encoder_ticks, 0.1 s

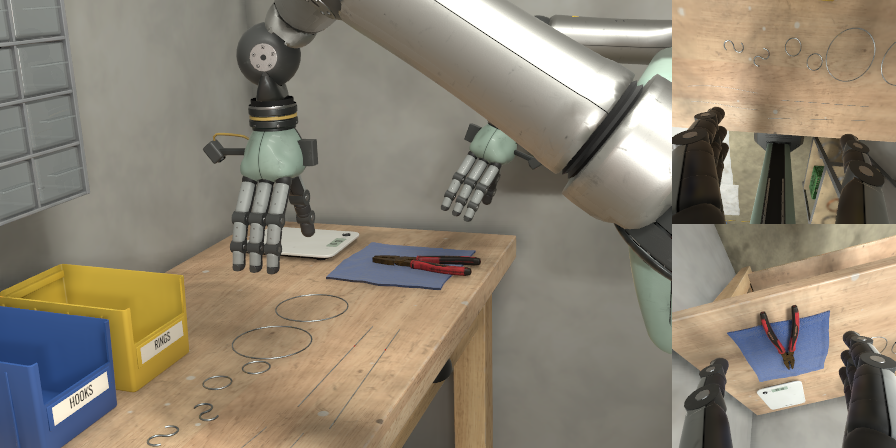R joints 40 101 -35 104 -72 9 19, 455 -568 1015, 35 6 -94, 12 99 11, 126, tips 0 -75 145, 23 74 147, 0 74 147, -23 74 147. L joints 126 2 -116 77 -75 41 -107, 560 -7 1102, 0 0 -100, 0 -100 0, 126, tips 0 76 145, 23 -74 147, 0 -74 147, -23 -74 147. Torso joints 720. Camera 80 913 1412, 39 -88 -27, -92 -39 -6
2503,3194,1648,3236,1229,2152,2267,126,0,-75,145,23,74,147,0,74,147,-23,74,147,3487,2067,727,2928,1199,2513,827,126,0,76,145,23,-74,147,0,-74,147,-23,-74,147,720

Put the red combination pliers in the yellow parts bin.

2537,3108,1635,3187,1194,2085,2225,126,0,-75,145,23,74,147,0,74,147,-23,74,147,3488,2067,727,2927,1198,2514,826,126,0,76,145,23,-74,147,0,-74,147,-23,-74,147,719
